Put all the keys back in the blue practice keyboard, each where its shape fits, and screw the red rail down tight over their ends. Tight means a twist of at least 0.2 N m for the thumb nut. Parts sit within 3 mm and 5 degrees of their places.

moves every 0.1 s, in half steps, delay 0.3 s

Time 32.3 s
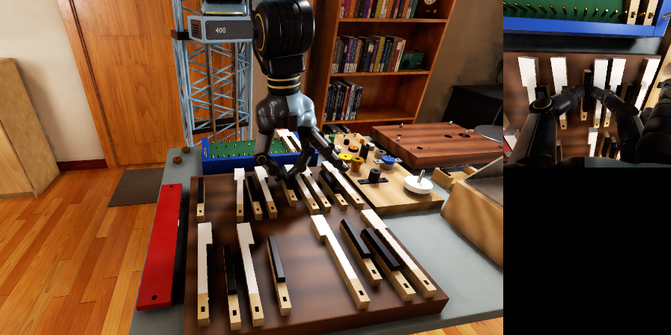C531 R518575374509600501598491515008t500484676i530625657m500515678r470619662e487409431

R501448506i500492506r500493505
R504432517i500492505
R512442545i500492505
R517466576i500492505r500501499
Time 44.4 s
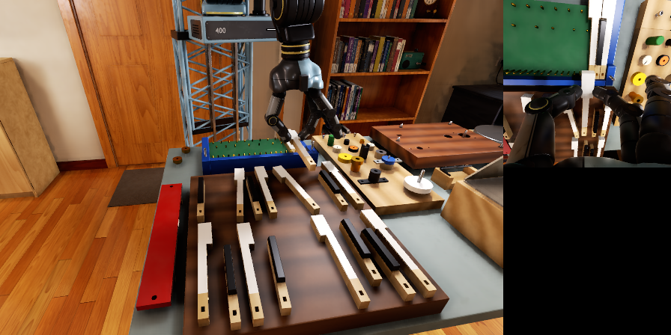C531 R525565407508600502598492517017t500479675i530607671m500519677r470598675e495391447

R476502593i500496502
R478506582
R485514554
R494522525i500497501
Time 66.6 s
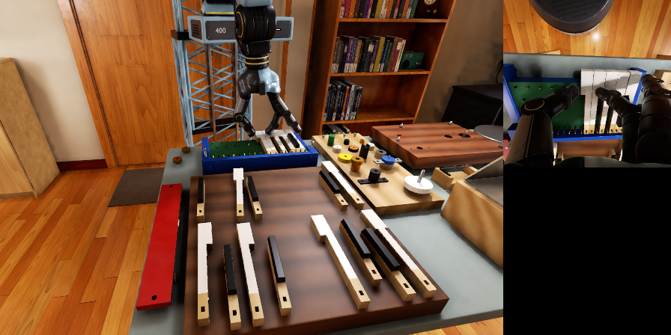C531 R506575434507600504598493516028t500474675i530601674m500525678r470607671e489392445

R553478436500500500500i500513490e529496511
R562492425i500505496r500508494
R566500419498500499500i500505496r500505496
R568502420i500505496r500505496
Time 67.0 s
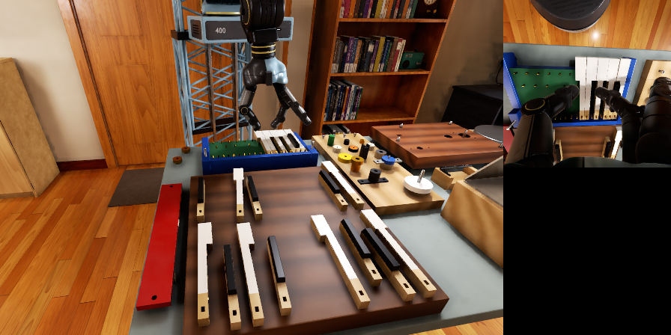C531 R512567427507600503598493516028t500473676i530618663m500525678r470615666e489387450

R570500421i500503497r500505495
R567500421
R566500419498498499500r500504496
R565500420i500501499
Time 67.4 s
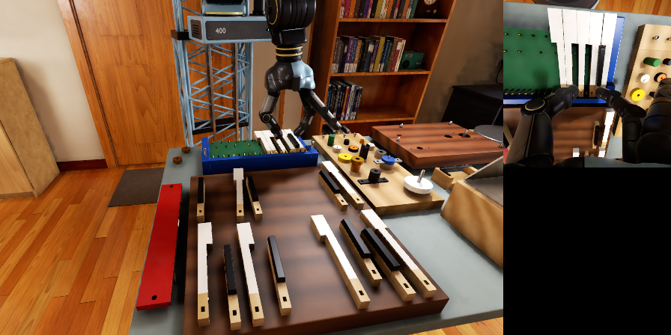C531 R526567411507600503598493516029t500473676i530623659m500525678r470621660e496391448

R565502425497500498500
R558506432
R540514454
R519520477r500505496
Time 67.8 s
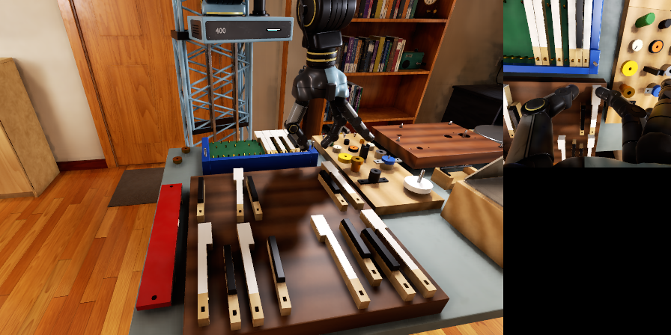C531 R542567392507600502598492517029t500473676i530624657m500525678r470621660e505400442

R505514491
Rr500503497
R499500502
hold
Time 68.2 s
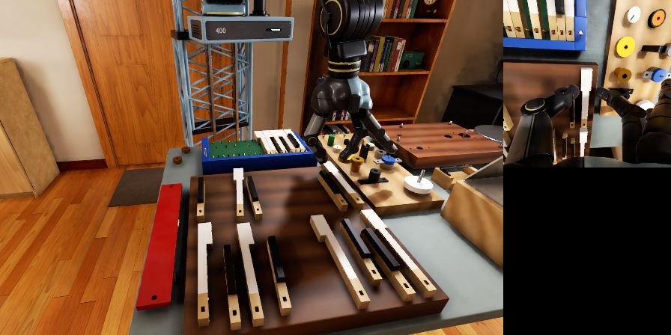C531 R547570385508600502598492517029t500473676i530624657m500525678r470623658e508405439

hold
R500500500
hold
hold
R500508500
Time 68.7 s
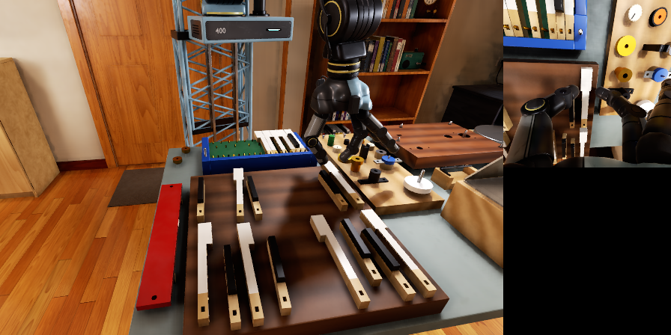C531 R548570385508600501598492517029t500473676i530624657m500525678r470625657e508405438

R500514500
R501518498
R501518498
R500520500
R500522500e513514494
R500518500e512512496
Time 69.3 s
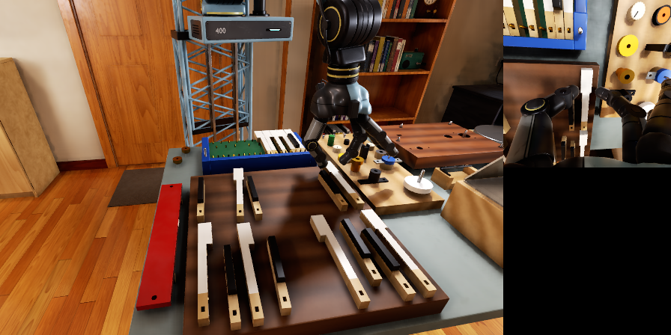C531 R548573385508600502598492517029t500473676i530624657m500525678r470625657e508407437

R500512500
hold
hold
Rt500498500
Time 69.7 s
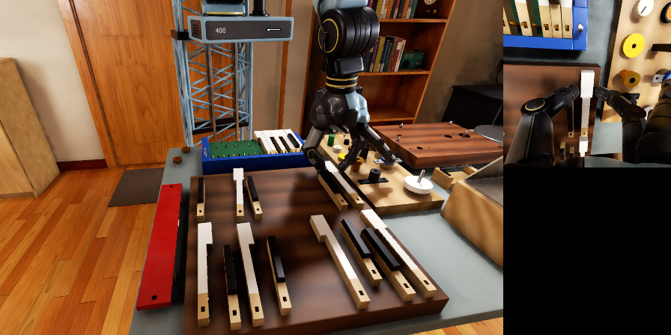C531 R548577385508600502598492517029t500473676i530624657m500525678r470625657e510410436

hold
Rt500501501
Rt500503501m500496501
hold
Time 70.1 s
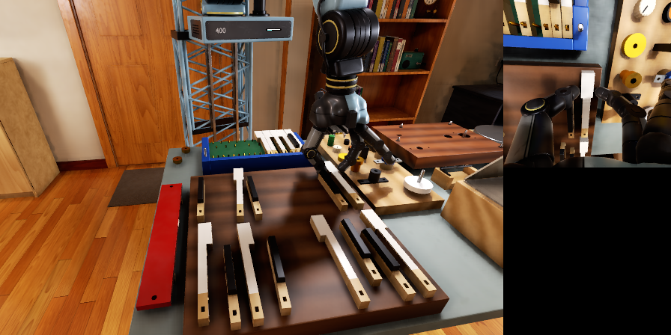C531 R548577385508600501598492517028t500474675i530624657m500525678r470625657e511410436

Rt500505500m500496500
Rt500505500m500494500
Rt500502499m500496499r500499501
Rt500506498i500496504m500489496r500495504
Rt500511496i500493506m500482493r500493506
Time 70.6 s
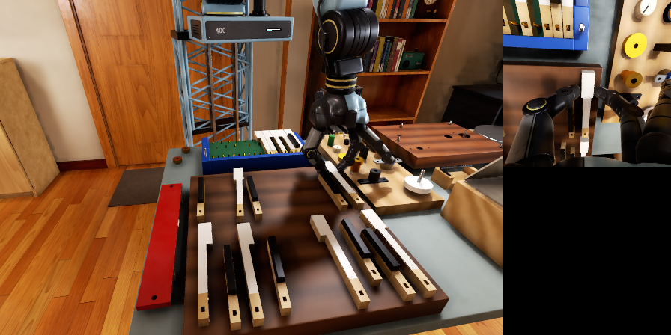C531 R547577385507600501598492517021t500477676i530624657m500522678r470625657e511410436

R502500501t500513495i500493506m500481492r500492506
R502488501t500514495i500492506r500492506
R502470501i500492506m500482493r500492506
R496444502i500492506r500492505
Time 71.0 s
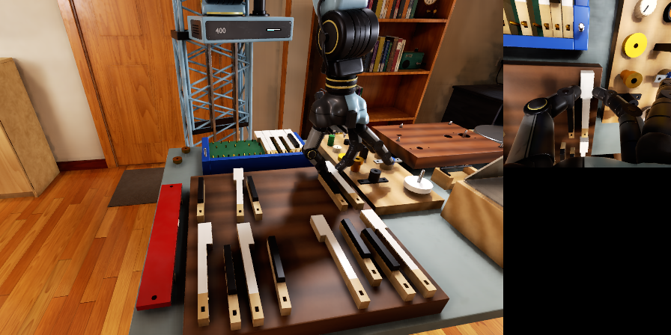C531 R547577385508600501598492517017t500478675i530620661m500518677r470620661e511410436

R488428512i500492505r500492505
R466440533i500492505r500492505
R444464557i500493504m500481492r500492505
R428486571502500501500i500493504r500492505
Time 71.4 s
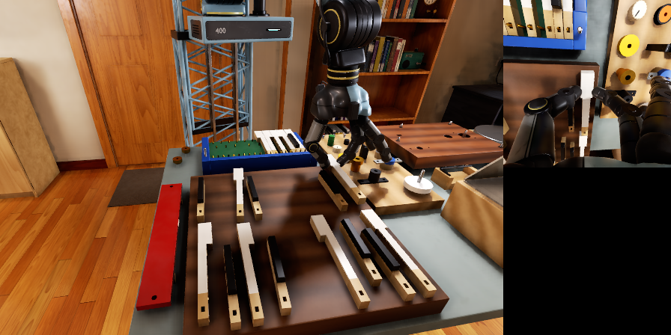C531 R547569385508600501598492517017t500478675i530611668m500518678r470610668e508402441

R425496576r500492504
R424500578
R424500578503500499500i500497501r500496502
R424498578
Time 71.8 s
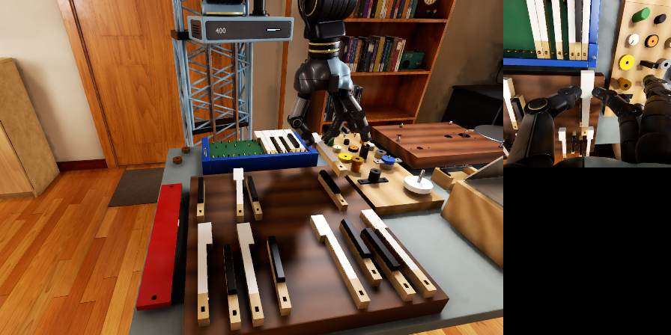C531 R537562395508600501598492517017t500478675i530603673m500518678r470601673e502394446

R424500578503500502500i500497501
R425500576i500496501r500499500
R426500574
R431506570
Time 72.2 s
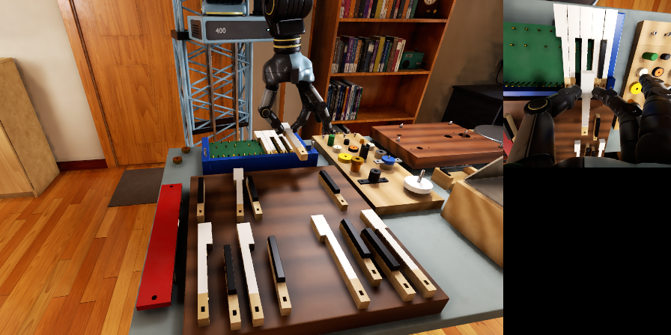C531 R521562412508600502598492517017t500478675i530598675m500518678r470596676e492387450

R442514561
R466524536
R487530513
R497524501
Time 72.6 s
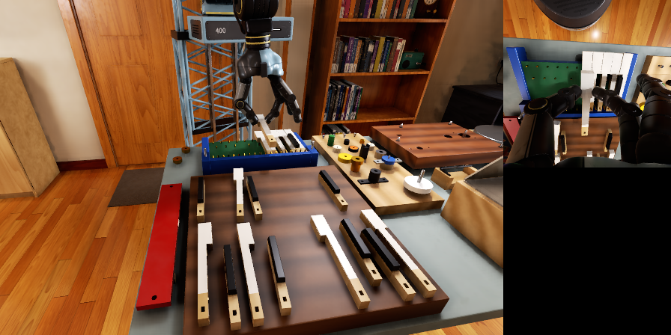C531 R505563428508600502598492517017t500478675i530594676m500518678r470594676e483383454

R500512500
hold
hold
hold
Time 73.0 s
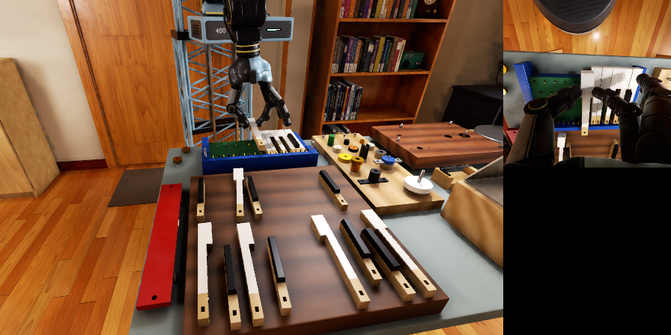C531 R501568432507600503598492517017t500478675i530594676m500518678r470594676e481386450

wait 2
R497504501
R497508501
R497510501
R500512500
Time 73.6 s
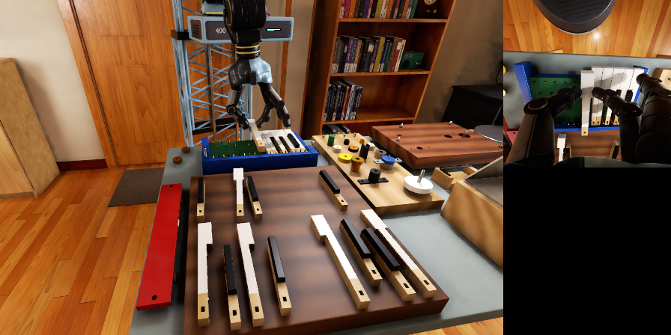C531 R501569433507600503598492517017t500478675i530594676m500518678r470595676e482387450

R500516500
R500518500
R500516500
R502514501
